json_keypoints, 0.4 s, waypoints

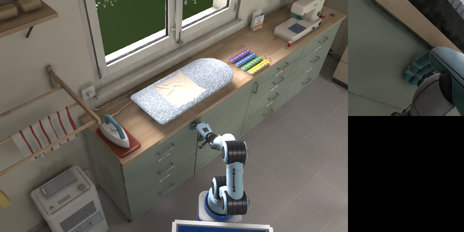R 716 156 59, 43 25 -87, 75 43 50, 65, tips 17 14 148, 25 97 149, 5 98 150, -15 98 145, -33 100 130. Camera -707 245 1715, 69 3 -72, 6 -100 1
{"arm": {"points": [664.0, 126.0, 163.5, 683.9, 137.2, 38.2, 748.1, 174.0, 80.7], "thumb": [17.4, 14.4, 147.8], "index": [24.7, 97.0, 149.1], "middle": [4.9, 98.2, 149.5], "ring": [-15.1, 97.6, 144.5], "little": [-33.0, 100.4, 129.7]}}

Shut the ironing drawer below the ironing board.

{"arm": {"points": [671.3, 132.7, 164.0, 690.7, 143.3, 38.3, 756.0, 181.2, 81.8], "thumb": [17.4, 13.6, 147.9], "index": [24.7, 97.2, 149.1], "middle": [4.9, 101.1, 149.6], "ring": [-15.1, 97.2, 144.6], "little": [-32.9, 101.0, 129.7]}}
